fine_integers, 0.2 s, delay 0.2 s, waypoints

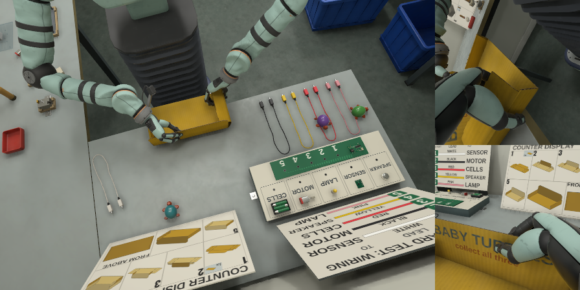R 465 -14 71, 11 71 -70, 99 -7 9, 0, tips 19 36 103, 18 44 106, 4 42 105. L 354 153 20, 26 2 -97, 7 100 4, 33, tips 13 -16 105, 17 -62 105, 4 -61 105. Base. Camera 816 71 853, -33 4 -94, 27 96 -6
46463,-1412,7074,-18211,-17593,-8545,0,1945,3647,10298,1790,4359,10583,427,4249,10548,35384,15264,1998,1086,28780,438,3336,1254,-1553,10455,1712,-6195,10483,360,-6104,10532,0,0,0

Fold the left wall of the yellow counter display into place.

46496,-1386,6441,-18323,-17491,-8282,6,1973,7107,7905,1460,1480,8790,418,2808,9685,35554,16213,1885,835,28821,-1503,2456,1247,-1515,10405,1726,-5563,10498,363,-4886,10528,29,-7,0
